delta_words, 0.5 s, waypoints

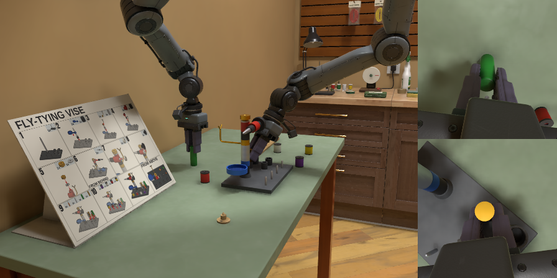R 125 372 1256, -53 81 -24, -42 0 91, 17. L -61 365 1333, 0 100 0, 76 0 -65, 21. Base. Camera 424, -1 24 97, 100 3 0

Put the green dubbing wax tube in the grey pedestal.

R tipaway 0 open 14 L right 0 tipaway 0 close 4 B500500500
